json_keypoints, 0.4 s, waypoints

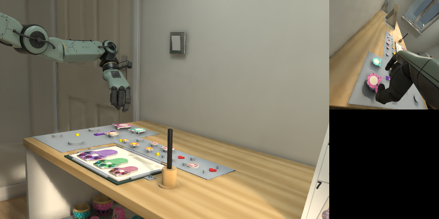R 732 -251 875, 0 0 -100, -57 -82 0, 33, tips 21 20 133, 21 92 134, 8 52 89, -14 49 79. Camera -414 -1090 1140, 86 48 -18, 49 -87 3
{"arm": {"points": [732.1, -250.8, 995.1, 746.6, -229.5, 875.0, 716.7, -272.7, 875.3], "thumb": [20.9, 20.5, 132.7], "index": [21.0, 92.1, 134.2], "middle": [8.0, 52.1, 89.2], "ring": [-13.5, 48.8, 79.4]}}

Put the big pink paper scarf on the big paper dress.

{"arm": {"points": [730.5, -251.3, 935.5, 745.9, -230.5, 815.4, 715.3, -273.9, 815.7], "thumb": [20.9, 20.4, 132.7], "index": [20.5, 92.8, 134.1], "middle": [8.0, 52.1, 89.4], "ring": [-13.5, 48.8, 79.5]}}
